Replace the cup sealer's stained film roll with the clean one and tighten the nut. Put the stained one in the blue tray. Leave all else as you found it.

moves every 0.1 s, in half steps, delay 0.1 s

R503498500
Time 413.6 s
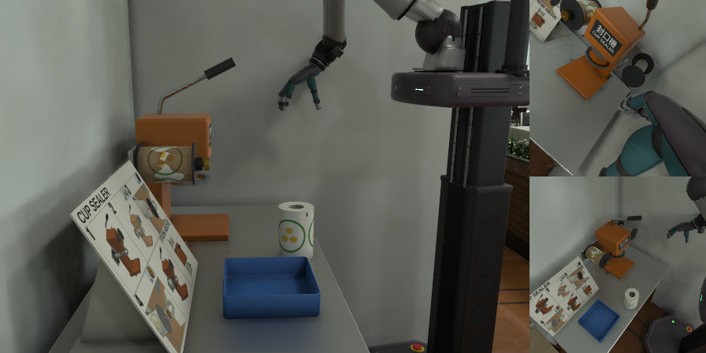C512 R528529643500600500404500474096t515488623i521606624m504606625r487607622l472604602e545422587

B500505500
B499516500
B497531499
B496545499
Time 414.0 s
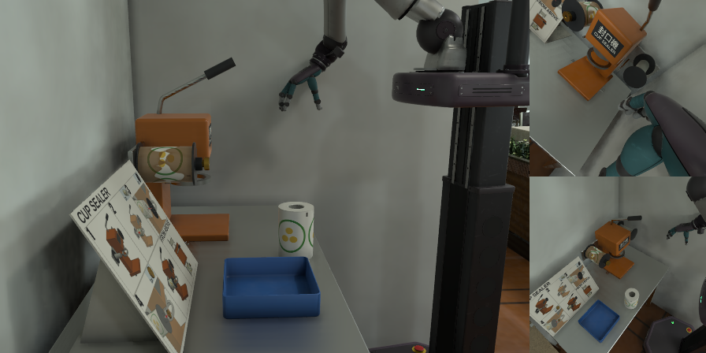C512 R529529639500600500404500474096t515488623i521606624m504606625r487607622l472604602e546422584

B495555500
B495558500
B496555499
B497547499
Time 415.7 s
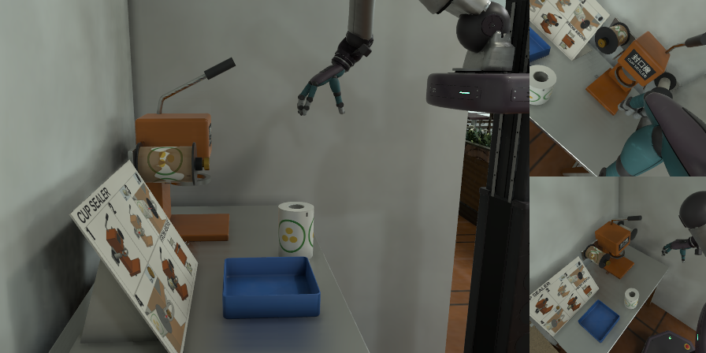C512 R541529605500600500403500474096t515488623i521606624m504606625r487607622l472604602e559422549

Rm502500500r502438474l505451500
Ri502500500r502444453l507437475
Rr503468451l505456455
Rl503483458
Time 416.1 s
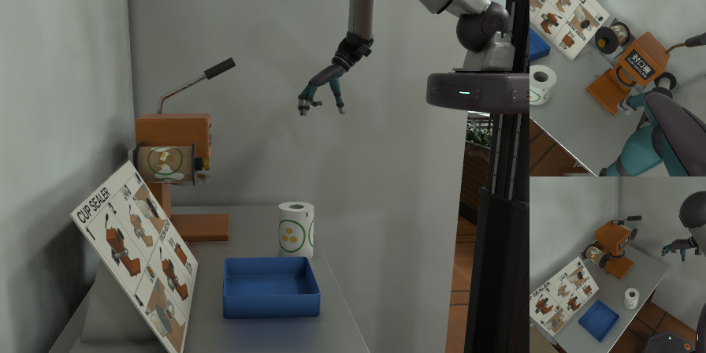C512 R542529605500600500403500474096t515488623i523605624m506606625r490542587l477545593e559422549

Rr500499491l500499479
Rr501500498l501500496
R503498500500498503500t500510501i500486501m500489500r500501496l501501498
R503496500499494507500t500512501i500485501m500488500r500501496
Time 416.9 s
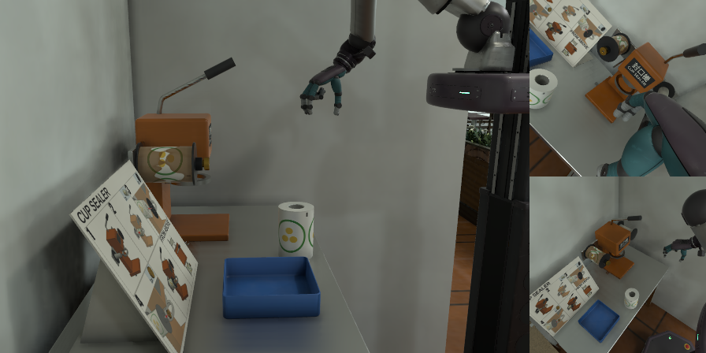C512 R541529604492600499406492466068t515504624i524587625m506589625r490540566l479539560e559422552

R495504479501446547500i500500499
R489510474503440549500t500510500i500494500m500496500r500500499l500500499
R480518468508436551500t500502500i500499500m500498500r500501500l500499500
R471526457513436550500t500511499i499494500m500494499r500500499l500500499
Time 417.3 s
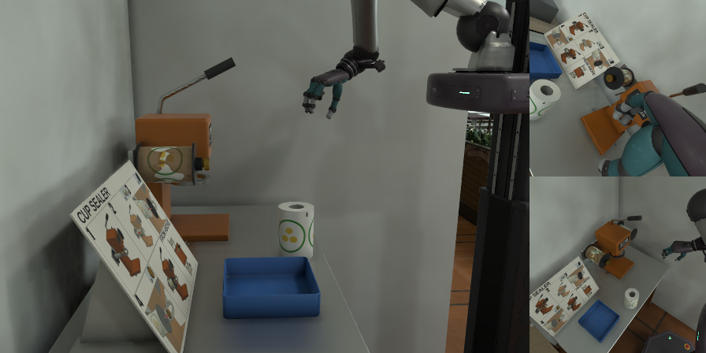C512 R539529601468595494426471440056t515512625i524582625m506584625r490540566l479539559e558425563

R461532448518436552500t500497500i500502500m501500500r500500501l500500501e473556524
R452542434522438550500e471554508
R444550424529440551500e478540504
R440560415533446552500m500501500e479536497
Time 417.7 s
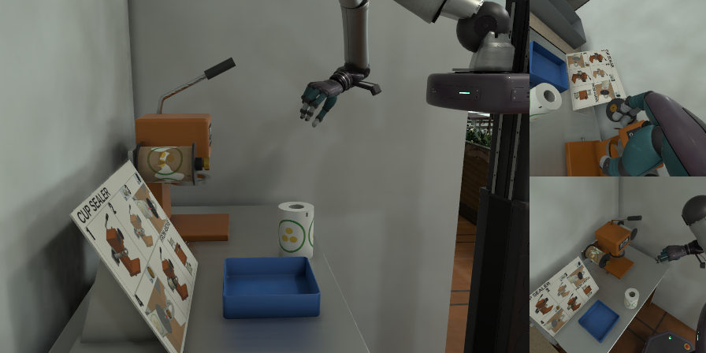C512 R531535592446584487462463416056t515512624i524583625m507583625r490540566l478539560e554433569

R434564409538452556500
R425566404538460559500
R417566402539470563500
R411566399535478568500
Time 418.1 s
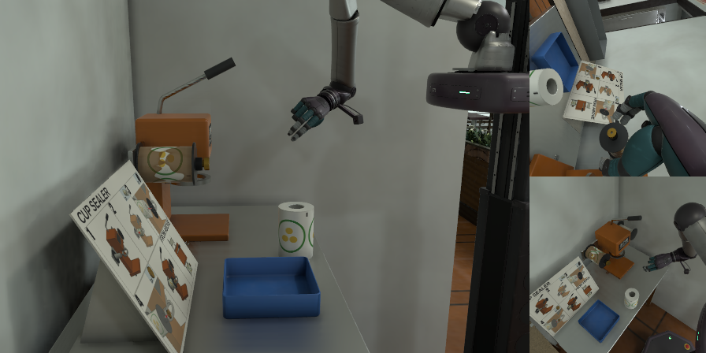C512 R519545577426566486496475403058t515511625i524583625m507583625r490540567l478539560e550440567

R405564402531488572500
R403560408524494574500
R402552418519502574500
R406540430513506566500
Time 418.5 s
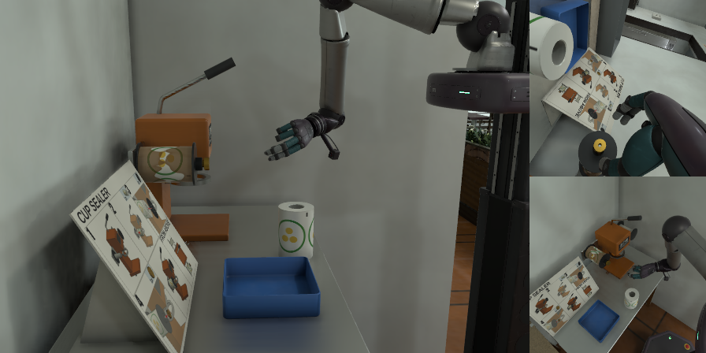C512 R502554561407534488511493401058t515511625i524583625m507583625r490540567l478539560e545452562

R416528447508506556500
R428518463505506542500
R441510478501504528500
R457502488499504516500
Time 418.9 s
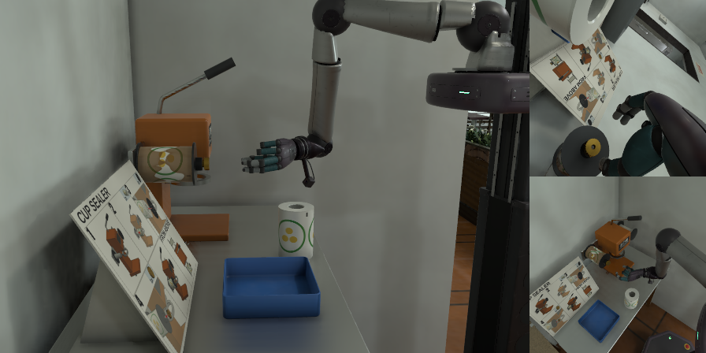C512 R488558553400505491509500400058t515511625i524583625m507583625r490540567l478539560e542467561

R471498493499502507500
R486498498
hold
hold
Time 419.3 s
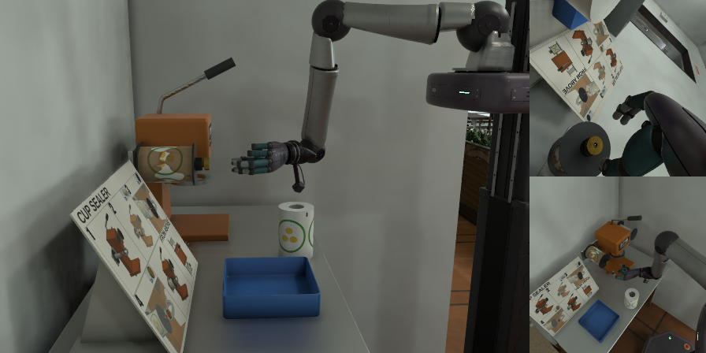C512 R483558552400500492508500400058t515511625i524583625m507583625r490540567l478539560e542470560

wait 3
R503498500
hold
hold
R493498499494500500500t500505500i500495500m500495500
R483498498484500499500
R466498496473500500500i500495500m500495500
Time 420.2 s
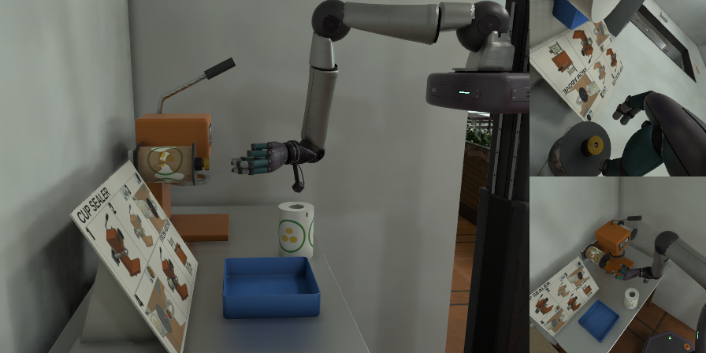C512 R483558552400500493507500400056t515511625i524583625m507583625r490540567l478539560e542470560

R453498495463500499500t500506499r500500499l501500499
R446498497459500497500t501519497i499491499m500491498r500500497l501500497
R445498498459500497500t500506499i500496499m500496499r500500499l500500499
R448498498467500497500t500495500i500501500m500501500r500500501l500500501
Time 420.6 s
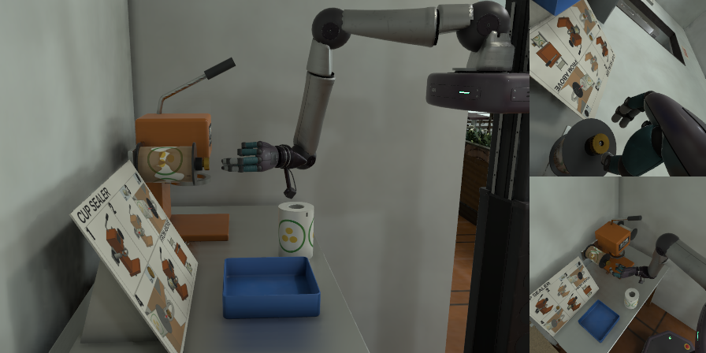C512 R476558551400500493507482402040t515521624i524576625m507576625r490540566l479539559e542476564

R453500498477500498500t499489502
R464500497487500499500r500500501
R474500498
hold
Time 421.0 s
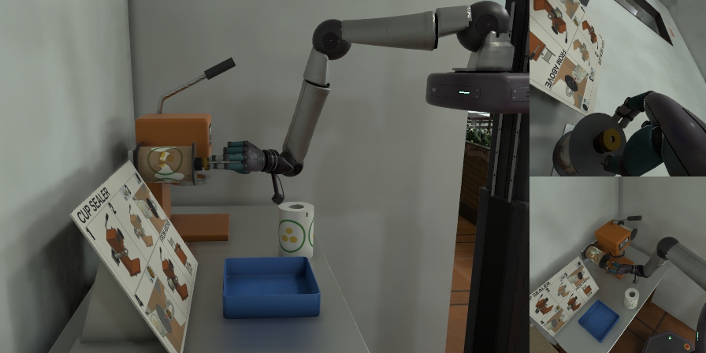C512 R467558550400500492507467406045t515517625i524577625m507577625r490540566l479539560e543481566

R494498500
hold
hold
hold
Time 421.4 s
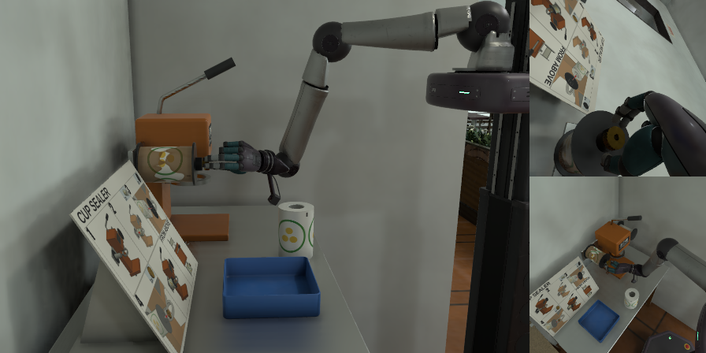C512 R465558550400500492507466406046t515516625i524577625m507577625r490540566l479539560e543482566

Rt500513499i500489500m500489500
R501496499
R504496498t500507499i500489500m500489500
Rt500499500
Rt502520494i499492497m499491496r500500498l500500499
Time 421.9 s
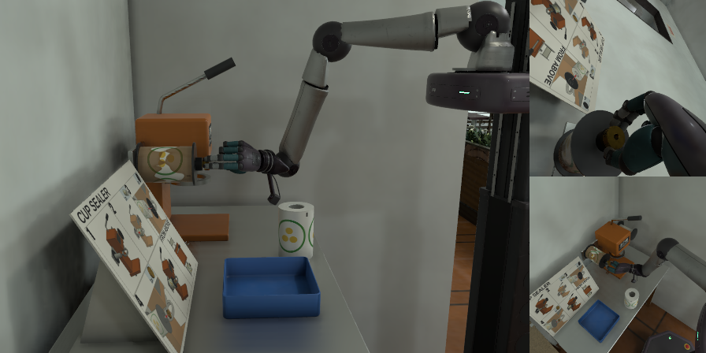C512 R465558550400500493507466406028t515525624i524567625m507568625r490540566l479539560e543482566

R503498503506500503500t505542481i497482493m499483491r500500497l501500497
R503498503537500504500t508554468i496475489m499476487
R503496500574500505500t508551471m499477488r500500497l501501497
R504494498602500507500i498473489m501477488r500500497l501500497
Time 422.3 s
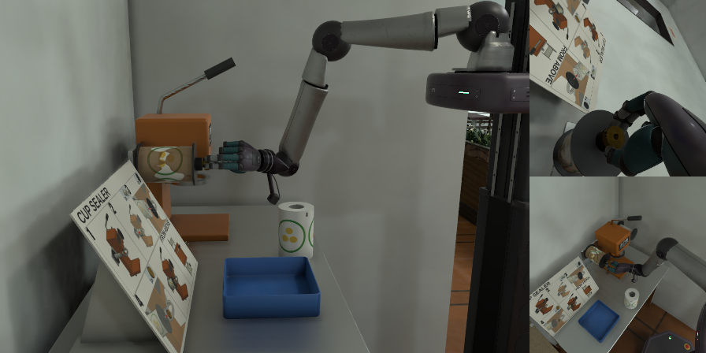C512 R465558551400500493507471405023t514528623i522566625m504565624r490540564l479539557e543481566

R504494498616500506500t506546474m506481491
R504502498622500506500t501541479i499476491m502484492r500500497l500500498
R503510503625500506500t499536484i491482494m497487494l500500498
R503504503623500508500t507528489i491488496m497489495r500501497l500500498
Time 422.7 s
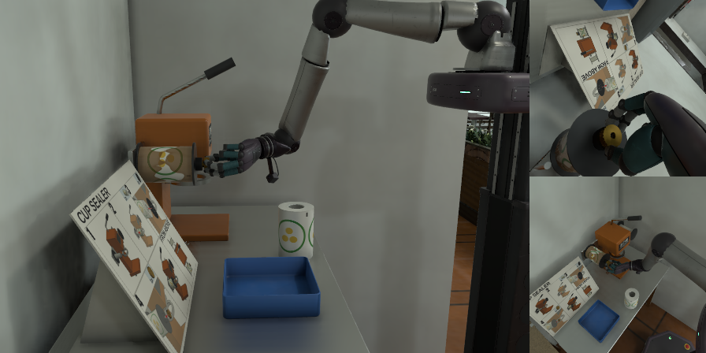C512 R465557550400499492507529405019t511529623i531563624m509564624r490540561l479539555e541467551

R504498501623502508500t510520494i495491497m499492497r500501497l500501498
R503498503623502508500t510512497i497494498m500496498l500501498
R503498503616502506500t508509499i498496499m500498500
R502498504585502505500t504509498m500499500r499501499l500501499
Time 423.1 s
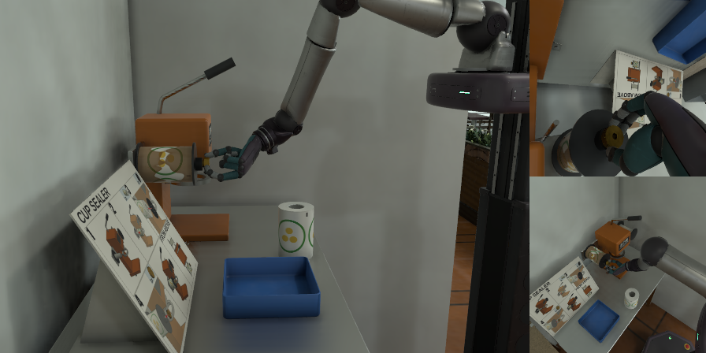C512 R465557550400499491504583445023t513527624i524566625m506564624r490541557l479540552e544458529

R503498506550502502500t502515496i499491498m500497499
Rt502524492i498487496m500493497r499502500l500501500
Rt503530489i498483495m500489496r500502500
Rt504533487i498481494m500487495
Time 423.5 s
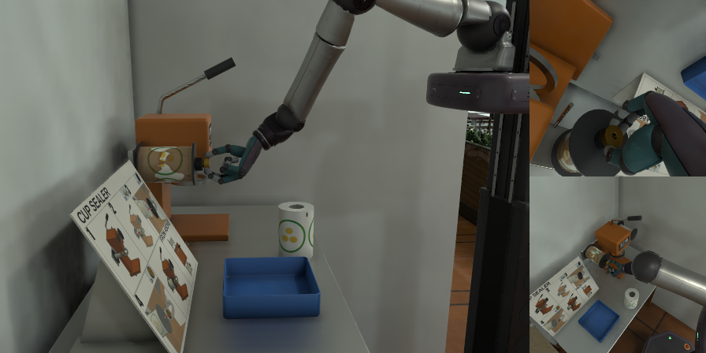C512 R465557550400500491502598479023t515528624i523567625m506564624r490542556l478541551e548459515

Rt504533486i498480493m500487494r500501499
Rt502517495i498490497m500493497
Rt501500500i499500500m499500500r500499500
R503500506t501497500i499502500m500502500
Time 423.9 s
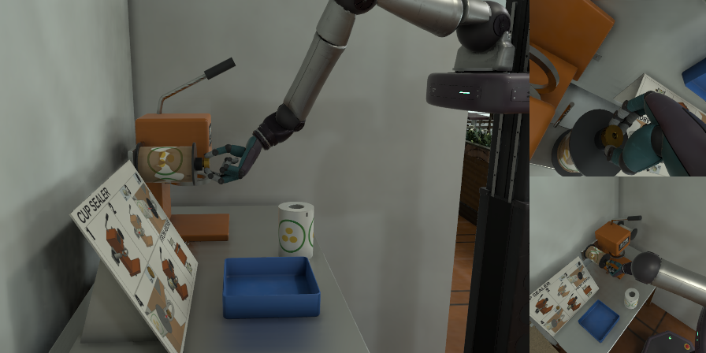C512 R465557550400500492502598480023t515528624i524567625m506565625r490543556l478542551e549459514

Rt501496500i500504500m500504500
Rt501490500i500510500m501511500r500499502l500499501
R503498503t500484500i500513500m500517500l500500503
Rt500489500i500509500m500514500r500499506l500499504
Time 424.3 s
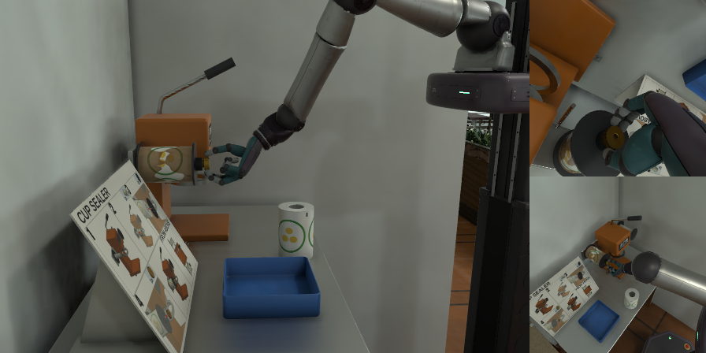C512 R466558551400500492502598480038t515521624i523575626m506573625r490542558l478541552e549459514

Rm500506500
Rr500499503l501498504
Rr500500502
R501500501479500499500r500500502l501499503
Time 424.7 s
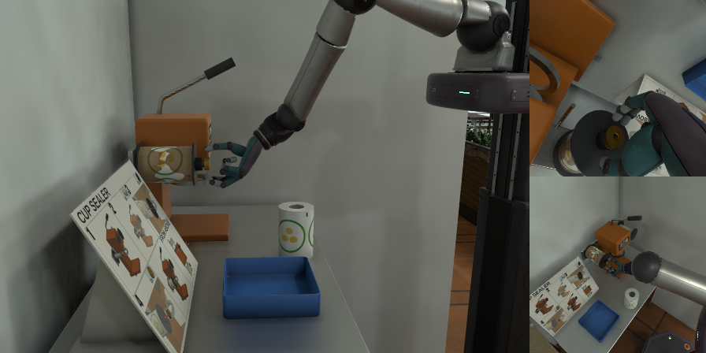C512 R466558550400500492502598480055t515512624i523581626m506582625r490541563l478540557e549459514

R501500501443500497500r500500502
R501500501408500494500r500500502l500500502
R500498503388500492500
R501496501379498492500r500500501
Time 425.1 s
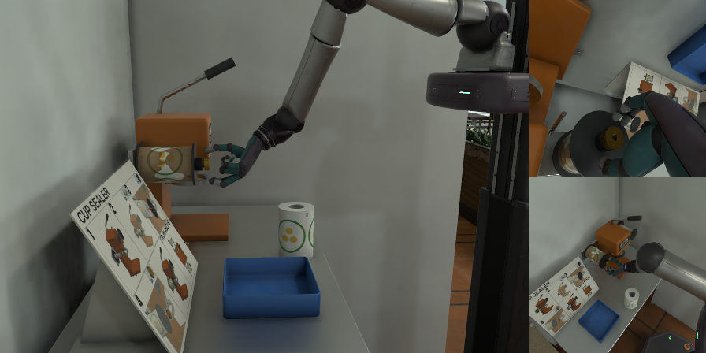C512 R466558550400500493503587450055t515512624i523581626m506582625r490540565l479539559e545458524

R501496501379498492500
R501496501378498494500
R503498500377498492500
R504486493396498494500
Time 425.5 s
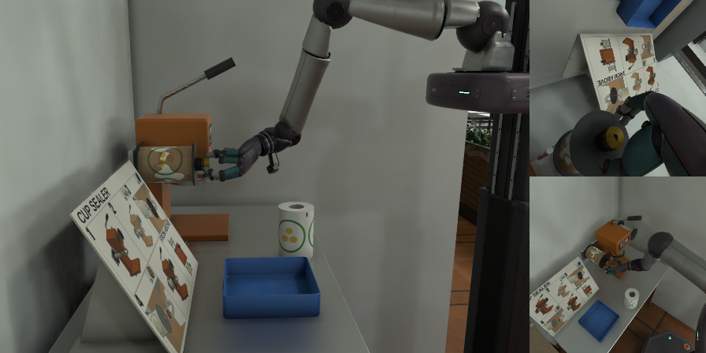C512 R465558550400500493506536407055t515512624i523581626m506582625r490540566l478539560e541463547

R503468479435498497500
R504460463
R505472453
R505490450
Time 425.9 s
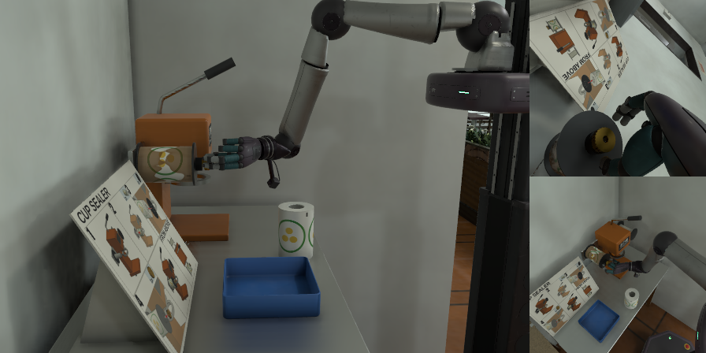C512 R466554547400500493507500400055t515512624i523581626m506582625r490540566l478539560e541469558

R505506447
R506522452
R507538460t502503501
R506550481t505504501
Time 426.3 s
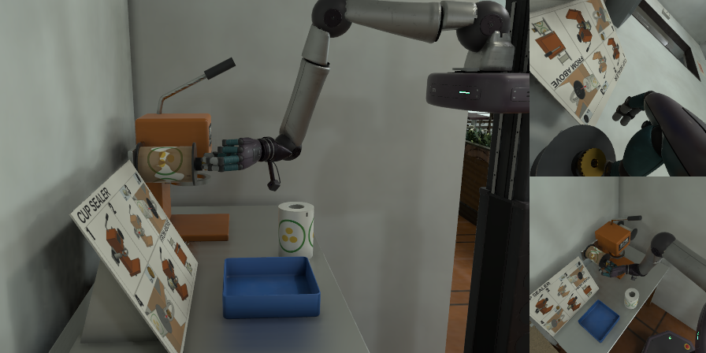C512 R466554539400500492508500400057t509510624i523581626m506582625r490540566l478539560e541468554

R502552507499500499500t509503501
R497540533t510499501
R496516551t508496501
R497490554t505494500
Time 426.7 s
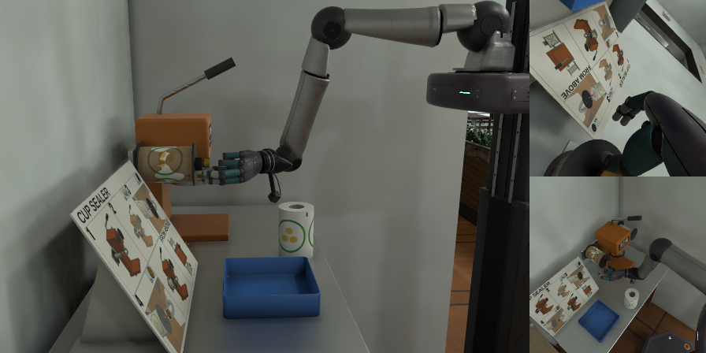C512 R466562539400500492508500400048t517518624i523581626m506582625r490540566l478539560e541475553

R499468545t501492500
R501454525t497491500
R503448500t494493500
R506458476t491497500
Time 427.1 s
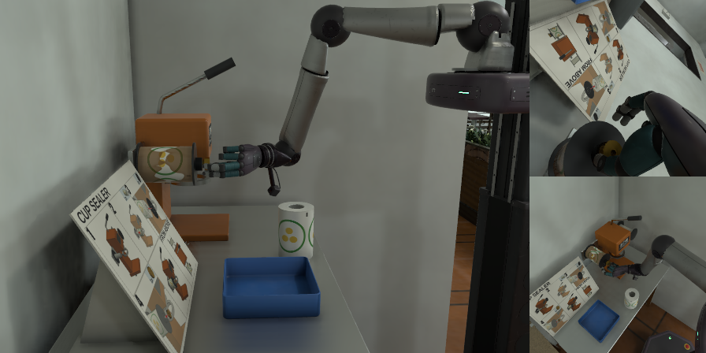C512 R466558545400500492507499400057t524509625i523581626m506582625r490540566l478539560e541473557

R505474456t490502500
R506500449t492507500
R507524454t496510500
R507542471t501511500
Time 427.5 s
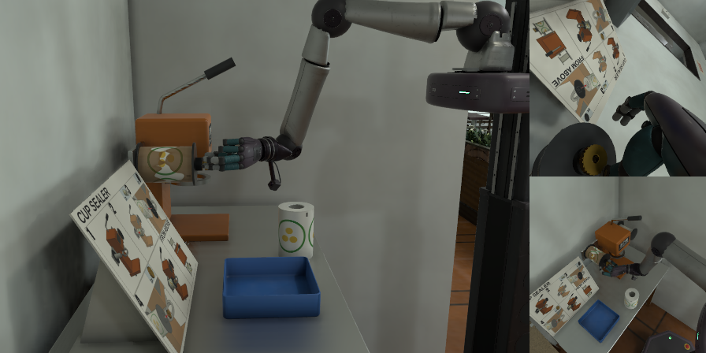C512 R466554540400500493507500400063t509504624i523581626m506582625r490540566l478539560e541468554

R507552498t506511500
R505546524t510507501
R503528547t511501501e500530533
R501502555t510495501
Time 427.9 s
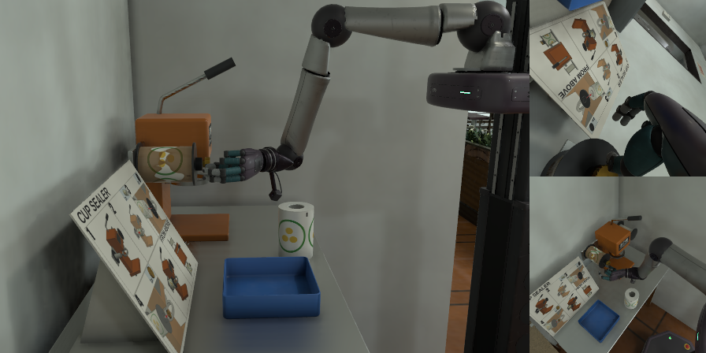C512 R467561538400500492508500400044t511522623i523581626m506582625r490540566l478539560e541474553

R499476548t506490501
R498458531t501485501
R499446507t494483501
R498450485t491483501
